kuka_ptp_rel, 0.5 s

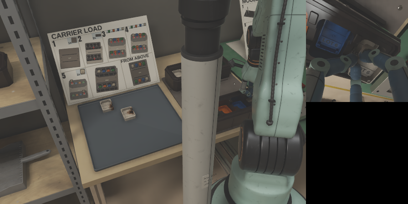R joints 35 14 126 -5 30 61, 297 -250 90, 0 -14 -99, -2 -99 14, 8, tips 0 -8 145, 13 5 146, -13 5 146. Torso joints 280. Base. Camera -282 371 744, 70 -26 -67, -37 -93 -2

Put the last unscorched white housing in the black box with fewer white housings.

PTP_REL {A1 -0.14, A2 2.77, A3 0.50, A4 -0.64, A5 -3.25, A6 0.84}
GRIP(0.0)
